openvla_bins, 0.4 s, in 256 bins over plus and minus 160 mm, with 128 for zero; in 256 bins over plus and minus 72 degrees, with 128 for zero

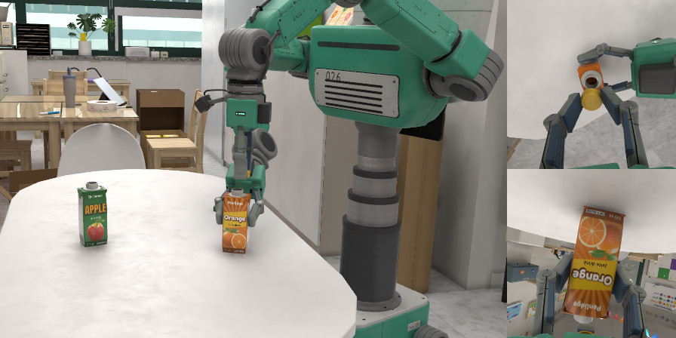R -32 89 1143, -16 60 -78, 99 6 -15, 46. L -20 3 1126, -3 98 22, 16 -21 96, 27. Base. Camera 401, 3 -98 -22

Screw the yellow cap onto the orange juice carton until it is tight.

128 128 128 128 128 128 90 124 134 131 128 128 128 0 128 128 128
